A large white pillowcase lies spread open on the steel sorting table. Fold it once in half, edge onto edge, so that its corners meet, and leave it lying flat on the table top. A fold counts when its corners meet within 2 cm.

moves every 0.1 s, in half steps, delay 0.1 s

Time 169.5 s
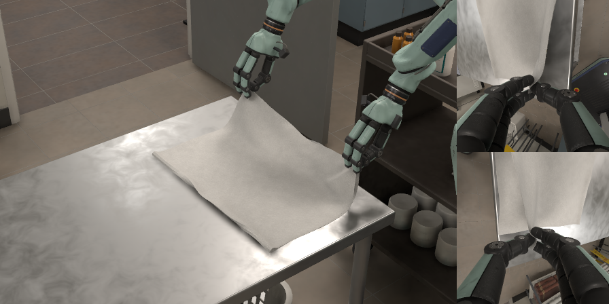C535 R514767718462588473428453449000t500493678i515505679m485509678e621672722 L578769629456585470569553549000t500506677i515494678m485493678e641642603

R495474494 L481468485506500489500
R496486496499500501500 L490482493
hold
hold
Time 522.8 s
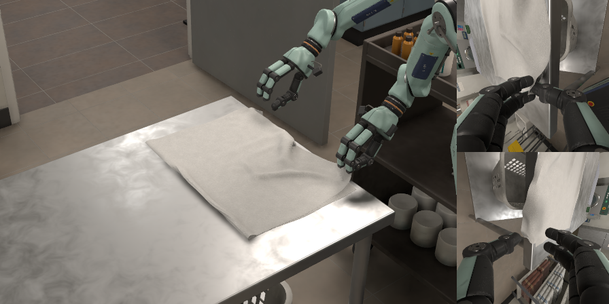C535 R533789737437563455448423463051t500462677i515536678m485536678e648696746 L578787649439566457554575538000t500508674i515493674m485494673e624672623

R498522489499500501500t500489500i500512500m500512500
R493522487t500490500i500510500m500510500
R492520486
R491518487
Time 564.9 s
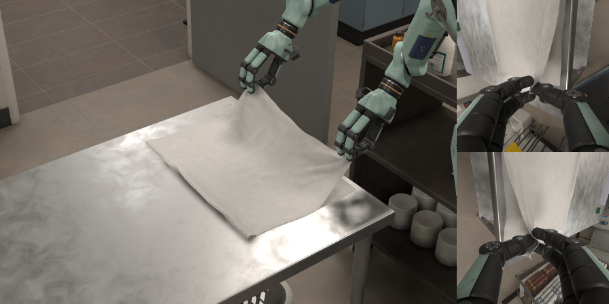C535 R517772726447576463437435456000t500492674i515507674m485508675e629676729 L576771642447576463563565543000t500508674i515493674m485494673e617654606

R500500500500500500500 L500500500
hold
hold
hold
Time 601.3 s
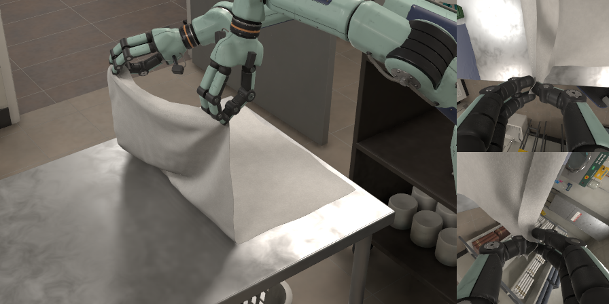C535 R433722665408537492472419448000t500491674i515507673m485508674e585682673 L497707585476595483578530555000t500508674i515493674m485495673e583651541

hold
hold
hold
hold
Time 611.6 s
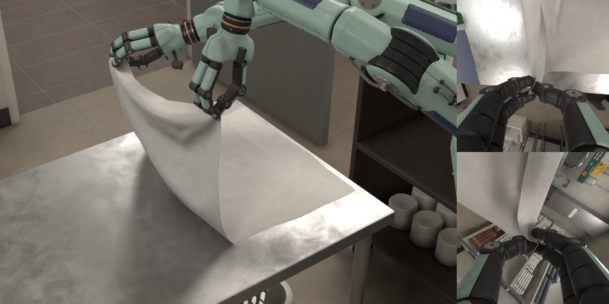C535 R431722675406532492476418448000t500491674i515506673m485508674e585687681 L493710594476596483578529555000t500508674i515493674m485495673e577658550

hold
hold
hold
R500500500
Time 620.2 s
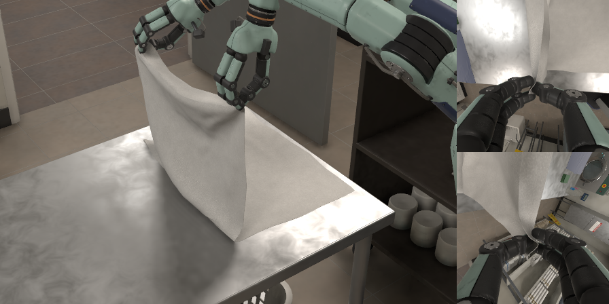C535 R446718685418557489456427448000t500491674i515506673m485508674e591677685 L505708600476596483578530555000t500508674i515493674m485495673e582652547

R468514459501502516500 L480502475
R465518459501502518500 L480502475
R463524460501502521500 L480502481
R463528463501502521500 L478504485
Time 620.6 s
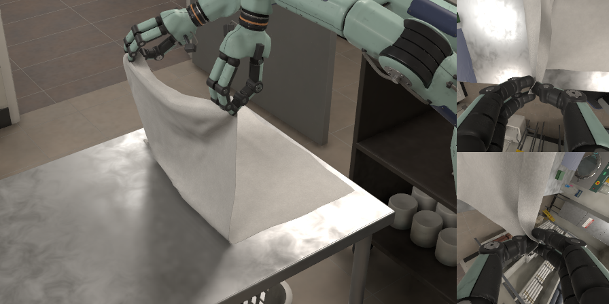C535 R439722677413548491464423447000t500491674i515506673m485508674e587681681 L501709595476596483578529555000t500508674i515493674m485495673e581653546

R467530468501502521500 L481506488
R473528476499502520500 L485506492
R480530481501502516500 L489504497
R489530488 L492502500
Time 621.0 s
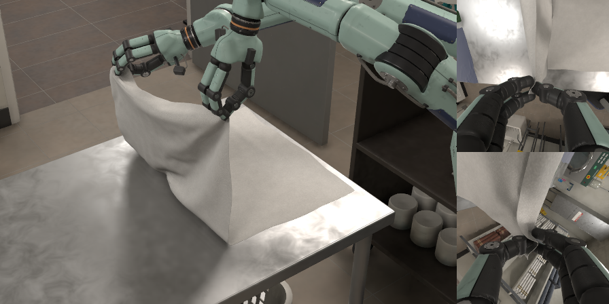C535 R432727671407536492473419448000t500491674i515506673m485508674e585686679 L497710593476596483578529555000t500508674i515493674m485495673e579655546

R496528493 L494504500
R501522499
R504518502
R501510501 L500500500
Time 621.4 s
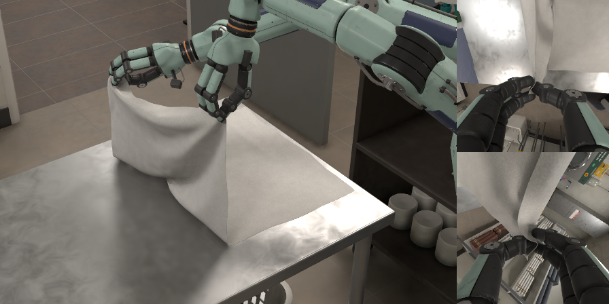C535 R431733670406533492476418448000t500491674i515506673m485508674e583689677 L496711593476596483578529555000t500508674i515493674m485495673e578656547

R500504500499500499500
hold
hold
hold
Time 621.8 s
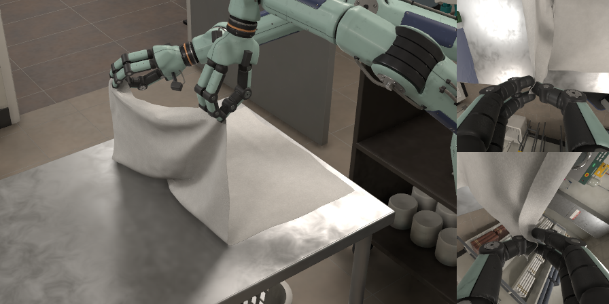C535 R431734670406533492475418448000t500491674i515506673m485508674e583690678 L496711593476596483578529555000t500508674i515493674m485495673e578656546

hold
hold
hold
hold
hold
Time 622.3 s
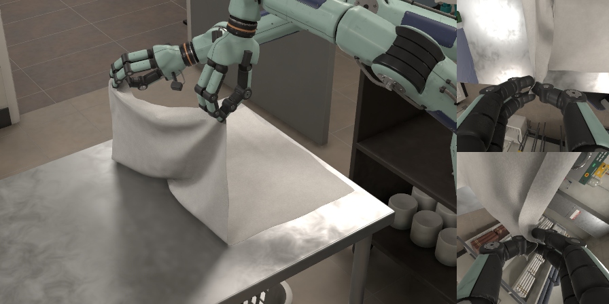C535 R431734670406533492475418448000t500491674i515506673m485508674e583690678 L496711593476596483578529555000t500508674i515493674m485495673e578656546

hold
hold
hold
hold
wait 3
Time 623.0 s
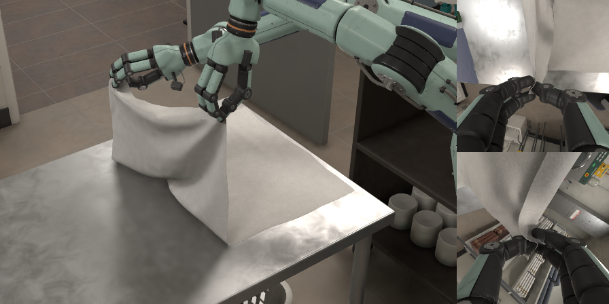C535 R431734670406533492475418448000t500491674i515506673m485508674e583690678 L496711593476596483578529555000t500508674i515493674m485495673e578656546

hold
hold
hold
hold
hold
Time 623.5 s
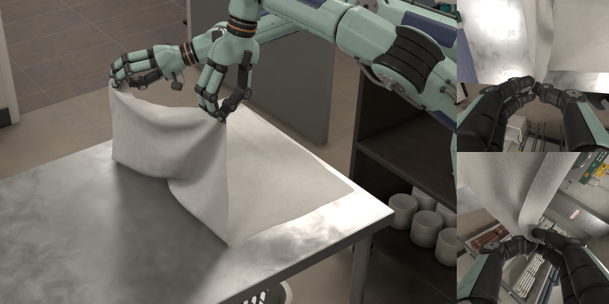C535 R431734670406533492475418448000t500491674i515506673m485508674e583690678 L496711593476596483578529555000t500508674i515493674m485495673e578656546

hold
hold
hold
hold
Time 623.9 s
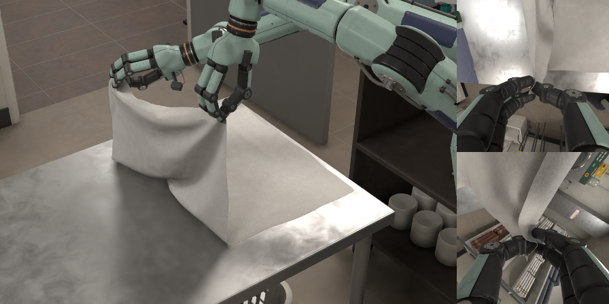C535 R431734670406533492475418448000t500491674i515506673m485508674e583690678 L496711593476596483578529555000t500508674i515493674m485495673e578656546

hold
hold
hold
hold
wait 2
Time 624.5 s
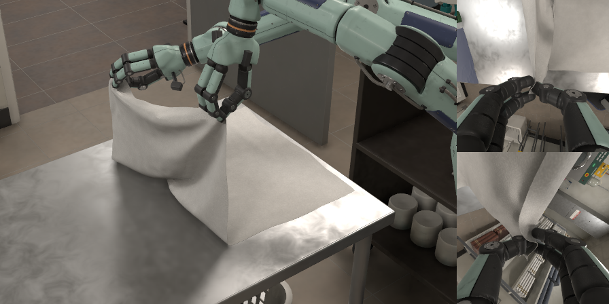C535 R431734670406533492475418448000t500491674i515506673m485508674e583690678 L496711593476596483578529555000t500508674i515493674m485495673e578656546

hold
hold
hold
hold
R507498505502498496500 L504500502
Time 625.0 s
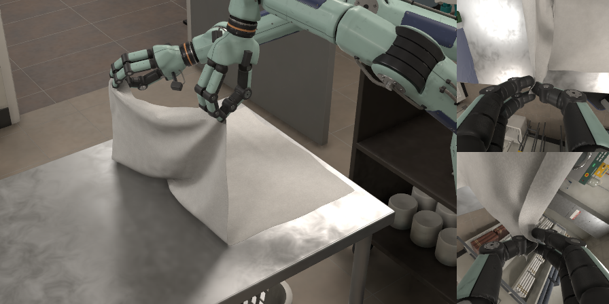C535 R431734670406533492475418448000t500491674i515506673m485508674e583690678 L496711593476596483578529555000t500508674i515493674m485495673e578656546

R515496508502498490500 L511498503
R524490514501498486500 L515498505
R529490514499498482500 L520498506
R532490520499498479500 L522498507
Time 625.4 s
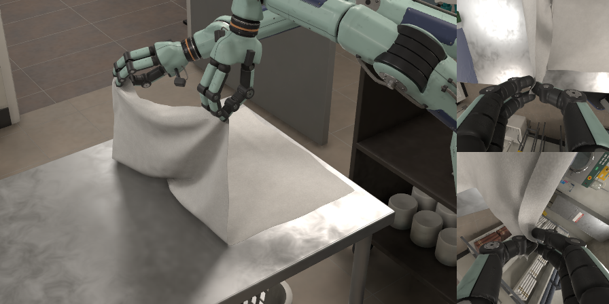C535 R435733672409540491470421447000t500491674i515506673m485507674e585685680 L498711594476596483578530555000t500508674i515493674m485495673e580654545

R536494521498498477500 L527500508
R536490524498498477500 L528500510
R536486524499498479500 L526498511
R532484525501498480500 L524496511
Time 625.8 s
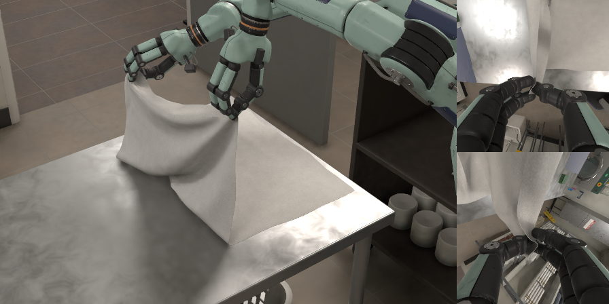C535 R441732676415552490460425448000t500491674i515506673m485507674e588681682 L503711595476595483578530555000t500508674i515493674m485495673e582652544

R530482527499498482500 L524496511
R529480525499498484500 L524498511
R530480524501498486500 L525500512
R532478525499500487500 L524500514
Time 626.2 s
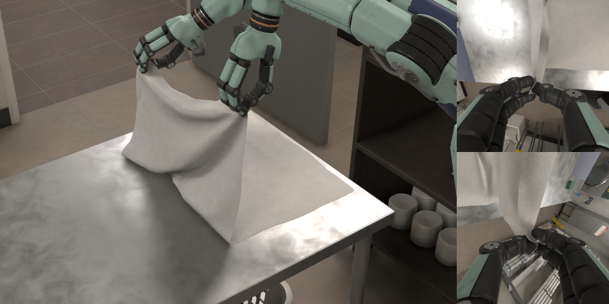C535 R449728682424563488451431447000t500491674i515506673m485507674e591676685 L508710598476595483578530555000t500508674i515493674m485495673e585649544

R533478527499500487500 L522500512
R530482524500498489500 L522500512
R526484522500498489500 L521500514
R523488519499500490500 L517500512
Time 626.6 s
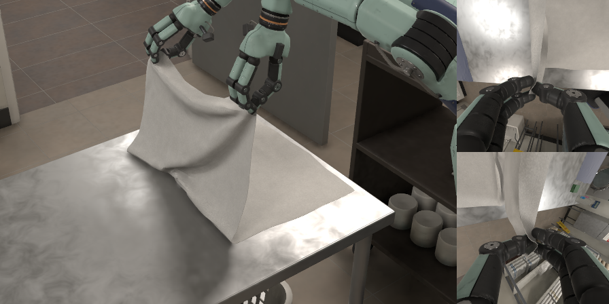C535 R455724686428569488446435447000t500491674i515506673m485507674e593673686 L513710601476596483578530555000t500508674i515493674m485495673e586648544

R519488518500500492500 L514502509
R516490515500500492500 L511502506
R512492510 L508500506
R507496505
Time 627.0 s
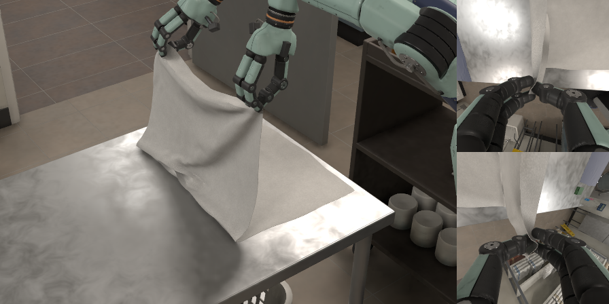C535 R460722691434574488442438447000t500491674i515506673m485507674e594672687 L516710603476596483578530555000t500508674i515493674m485495673e587646544

hold
hold
hold
hold
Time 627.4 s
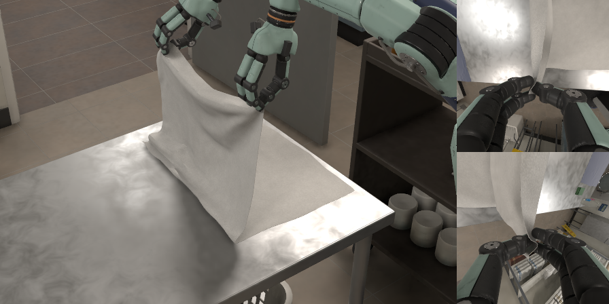C535 R460722691434574487441439447000t500491674i515506673m485507674e595672688 L516710603476596483578529555000t500508674i515493674m485495673e587646544

hold
hold
hold
hold
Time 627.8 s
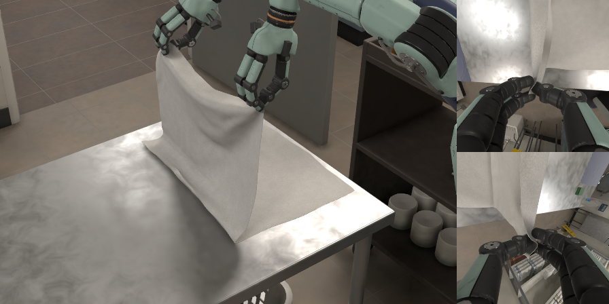C535 R460722691434574487441439447000t500491674i515506673m485507674e594672687 L516710603476596483578529555000t500508674i515493674m485495673e587646544

hold
hold
hold
hold
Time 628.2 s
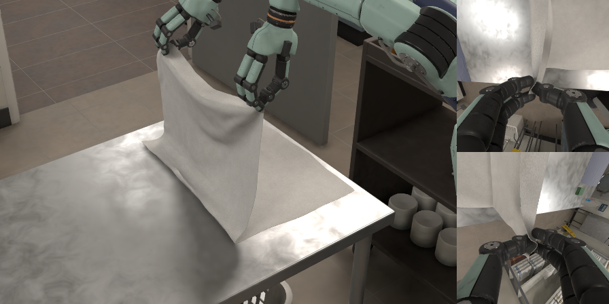C535 R460722691434574487441439447000t500491674i515506673m485507674e594672687 L516710603476596483578529555000t500508674i515493674m485495673e587646544

hold
hold
hold
hold
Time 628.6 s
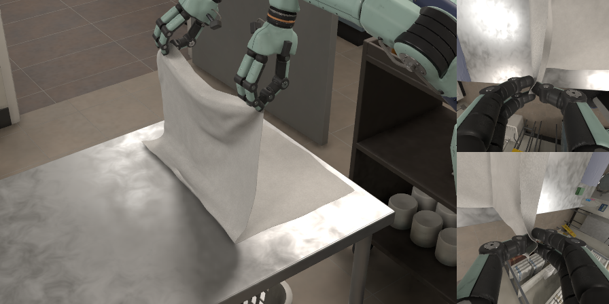C535 R460722691434574487441439447000t500491674i515506673m485507674e594672687 L516710603476596483578529555000t500508674i515493674m485495673e587646544

hold
hold
hold
hold
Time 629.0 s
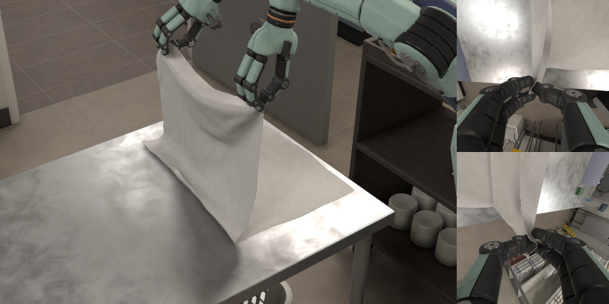C535 R460722691434574487441439447000t500491674i515506673m485507674e594672687 L516710603476596483578529555000t500508674i515493674m485495673e587646544

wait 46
R488502490501500504500 L492498494
R475504479501500510500 L482496489
R462506467501500516500 L468496483
R453508464499502520500 L461498482
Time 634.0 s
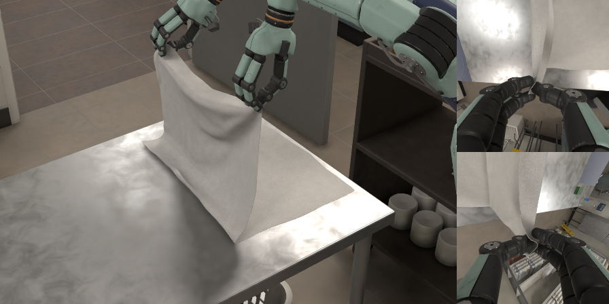C535 R458722689431572488444437447000t500491674i515506673m485507674e594672687 L515710602476596483578529555000t500508674i515493674m485495673e586647544

R448514458500502524500 L460496480
R444518457500502527500 L460496477
R444516454500504530500 L461498476
R447518454500504530500 L463500475
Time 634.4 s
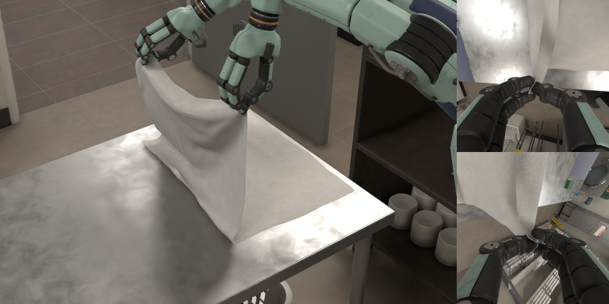C535 R447724681421560489454429447000t500491674i515506673m485507674e590677684 L506709598476596483578529555000t500508674i515493674m485495673e583650545

R452520457500502530500 L468502478
R458524463500502527500 L472506482
R467526473501502521500 L478504491
R478526482501502513500 L485502495
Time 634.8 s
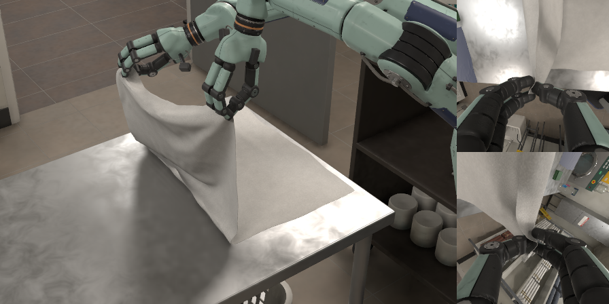C535 R436728672410543490467421448000t500491674i515506673m485507674e586683679 L499710593476596483578529555000t500508674i515493674m485495673e580654545

R493522493500500503500 L497500500
R508518503499500496500 L504500504
R521508516500500489500 L512500508
R528502521501498483500 L518500511
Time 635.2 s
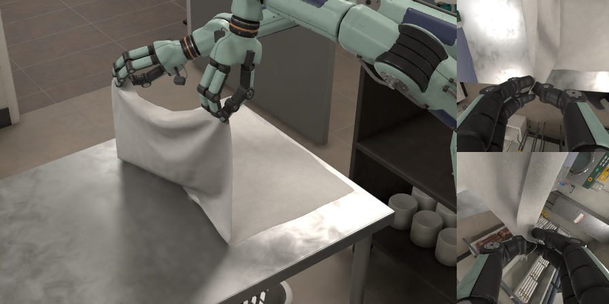C535 R434733670409540491470420448000t500491674i515506673m485507674e584687678 L497710593476596483578529555000t500508674i515493674m485495673e580655546

R532498525501498480500 L524500514
R533494527499498479500 L525500515
R534490528499498479500 L526502517
R536488530499498479500 L525502515
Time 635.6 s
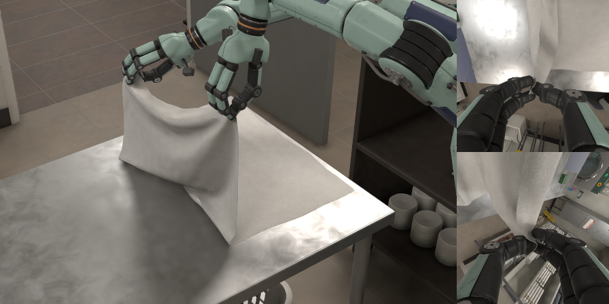C535 R441733675416553490459426447000t500491674i515506673m485507674e588681682 L502711596476595483578530555000t500508674i515493674m485495673e582652545

R534488531498498480500 L525504515
R533490530499498482500 L525504515
R532492525501498483500 L525504515
R530492524499498484500 L525504512
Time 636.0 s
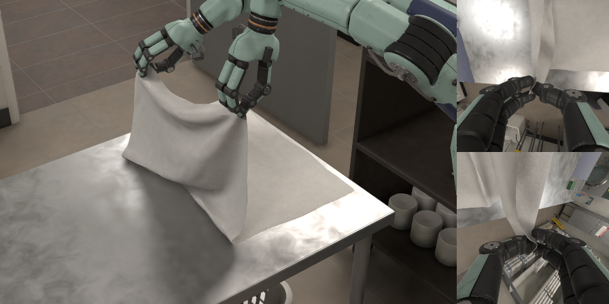C535 R448731682424564488450431447000t500491674i515506673m485507674e590678685 L508712599476595483578530555000t500508674i515493674m485495673e584650545

R525496521499498487500 L519504509
R516498518499500490500 L512502508
R508498509
hold
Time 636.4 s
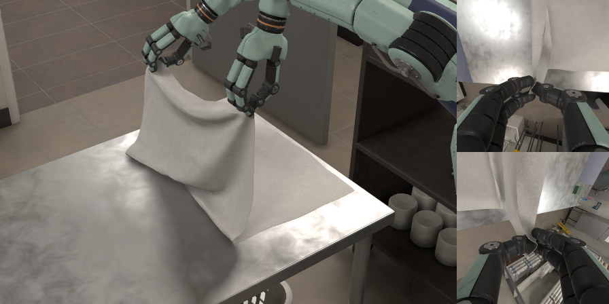C535 R453731686430570487445435447000t500491674i515506673m485507674e591678686 L511712601476595483578530555000t500508674i515493674m485495673e585649545

hold
hold
L501500501
hold
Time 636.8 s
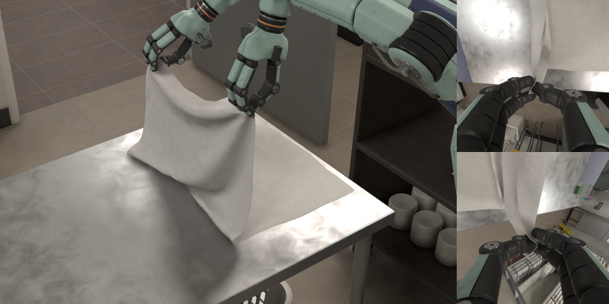C535 R453731686430570487445435447000t500491674i515506673m485507674e590678686 L511712601476596483578529555000t500508674i515493674m485495673e585649545

hold
hold
hold
hold
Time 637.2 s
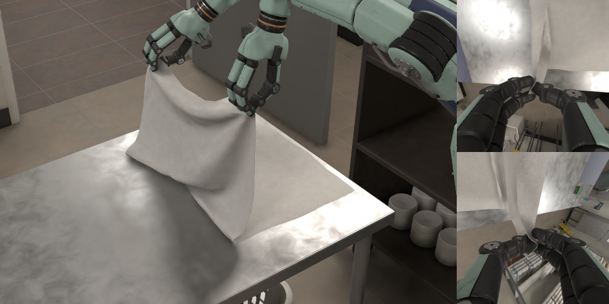C535 R453731686430570487445435447000t500491674i515506673m485507674e590678685 L511712601476596483578529555000t500508674i515493674m485495673e585649545

hold
hold
hold
hold
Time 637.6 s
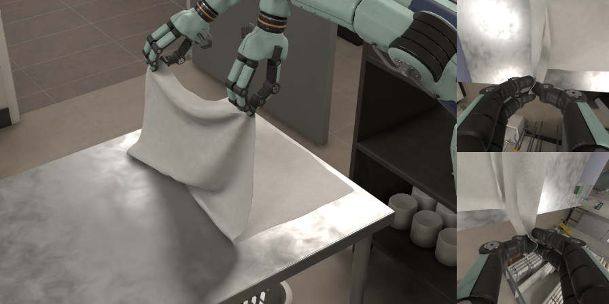C535 R453731686430570487445435447000t500491674i515506673m485507674e590678686 L511712601476596483578529555000t500508674i515493674m485495673e585649545

hold
hold
hold
hold
hold
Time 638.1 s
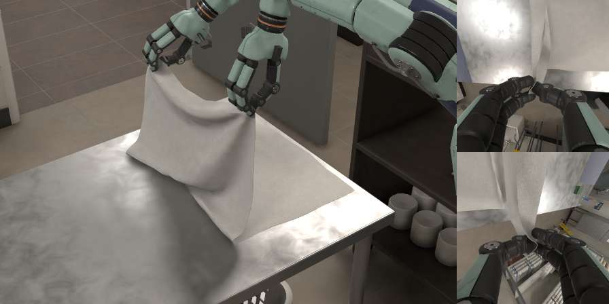C535 R453731686430570487445435447000t500491674i515506673m485507674e590678686 L511712601476596483578529555000t500508674i515493674m485495673e585649545

hold
hold
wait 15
R496498496500500503500 L499498499
R489496491501500507500 L496498498
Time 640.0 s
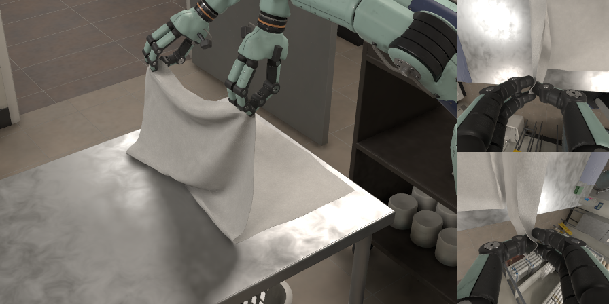C535 R453731686430570487445435447000t500491674i515506673m485507674e591678685 L511712601476596483578529555000t500508674i515493674m485495673e585649545

R481492485501500510500 L494500497
R475488482501502513500 L493500495
R472486479501502516500 L492500494
R474484478501502516500 L493500493
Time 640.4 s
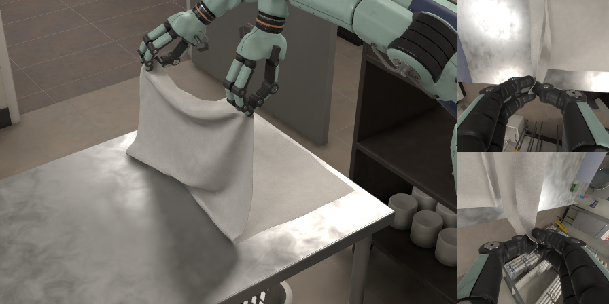C535 R449729682424564489450432447000t500491674i515506673m485507674e590678684 L510712601476596483578529555000t500508674i515493674m485495673e584649545

R475482482501502516500 L493498493
R478480485499502514500 L492498494
R483480488500500511500 L493498495
R489478491501500510500
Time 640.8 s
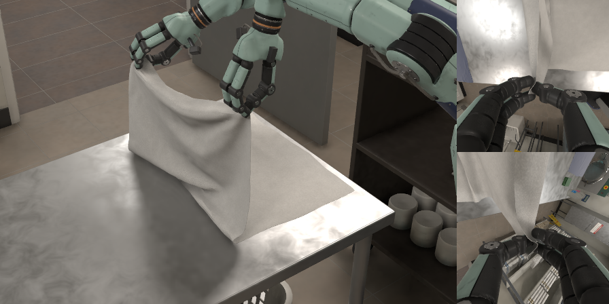C535 R444725679418556489456427448000t500491674i515506673m485507674e589678682 L508712599476596483578529555000t500508674i515493674m485495673e584650545

R493478493501500507500 L497498497
R496478496500500506500
R496484498 L497498497
R497490500500502503500
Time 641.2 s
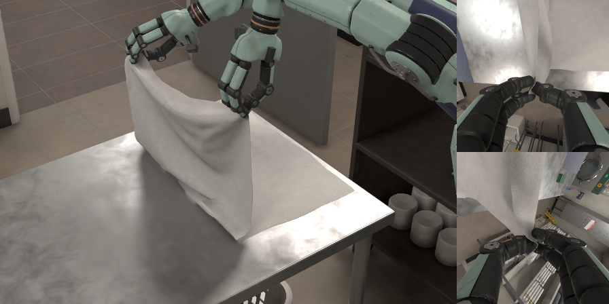C535 R442720677416553490460425447000t500491674i515506673m485507674e589677682 L508712599476596483578529555000t500508674i515493674m485495673e584650545

hold
hold
hold
hold
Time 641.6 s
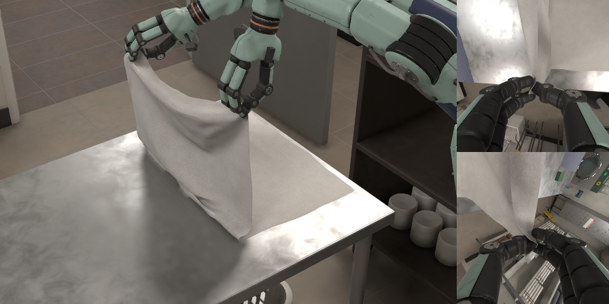C535 R442719677415552490460425448000t500491674i515506673m485507674e589677681 L507712599476596483578529555000t500508674i515493674m485495673e584650544

hold
hold
hold
hold
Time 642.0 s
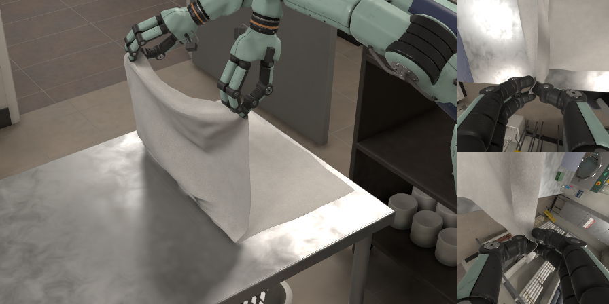C535 R442719677415552490460425448000t500491674i515506673m485507674e589677681 L507712599476596483578529555000t500508674i515493674m485495673e584650544

hold
L500500500
hold
hold
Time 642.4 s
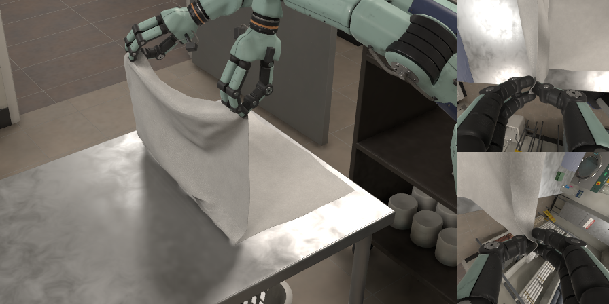C535 R442719677415552490460425448000t500491674i515506673m485507674e589677681 L507712599476596483578529555000t500508674i515493674m485495673e584650545

hold
hold
hold
hold
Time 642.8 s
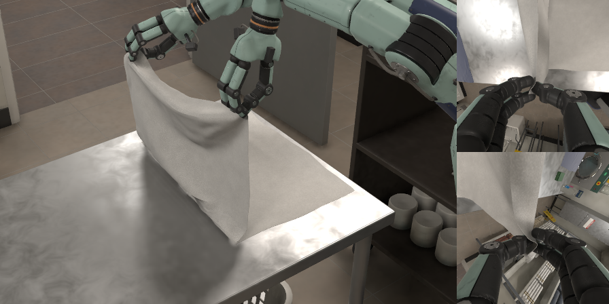C535 R442719677415552490460425448000t500491674i515506673m485507674e589677681 L507712599476596483578529555000t500508674i515493674m485495673e584650545

hold
hold
hold
hold
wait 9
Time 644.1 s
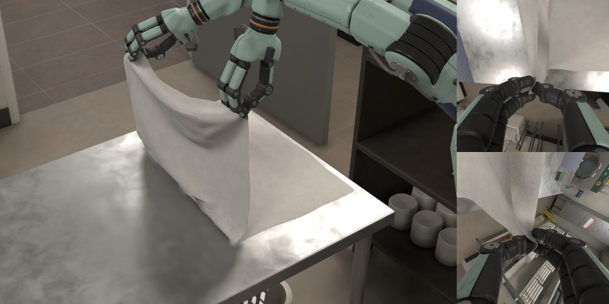C535 R442719677415552490460425448000t500491674i515506673m485507674e589677681 L507712599476596483578529555000t500508674i515493674m485495673e584650545

hold
hold
hold
hold
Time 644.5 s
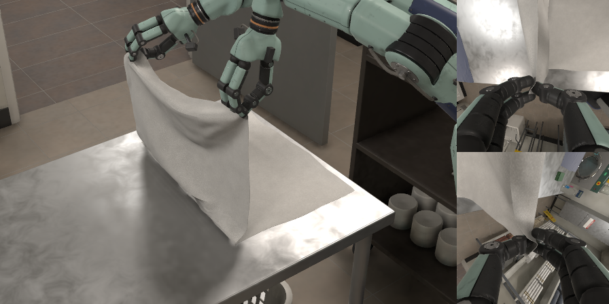C535 R442719677415552490460425448000t500491674i515506673m485507674e589677681 L507712599476596483578529555000t500508674i515493674m485495673e584650545

hold
hold
hold
hold
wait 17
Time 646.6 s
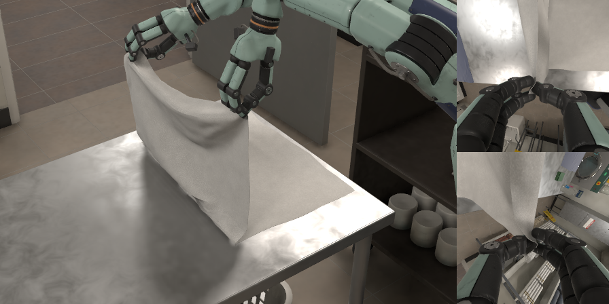C535 R442719677415552490460425448000t500491674i515506673m485507674e589677681 L507712599476596483578529555000t500508674i515493674m485495673e584650545

hold
hold
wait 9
R507504505500498497500 L504504502
R514510509500498492500 L508508503
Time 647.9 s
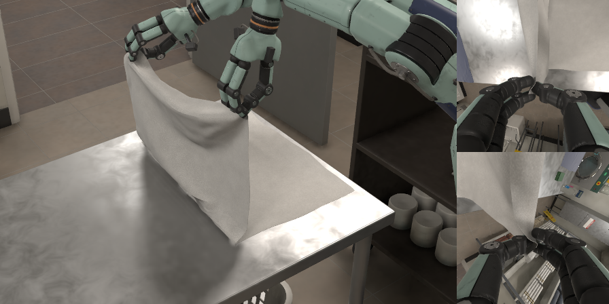C535 R442719677415552490460425448000t500491674i515506673m485507674e590677682 L507712599476596483578529555000t500508674i515493674m485495673e584650544

R522516515501498486500 L515512505
R528520515499498482500 L518516505
R533526518498498480500 L522520507
R537532523499498479500 L525524509
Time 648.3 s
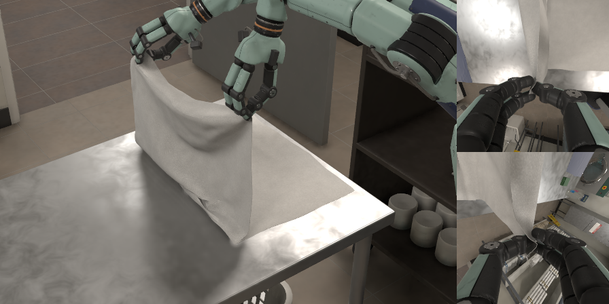C535 R447723680421561489453429447000t500491674i515506673m485507674e590676684 L511715600476596483578530555000t500508674i515493674m485495673e585649543

R537536525499498479500 L531530512
R537540525500498476500 L533534515e500500494
R538546530500498476500 L536540521e496502498
R541550536498498477500 L537546525
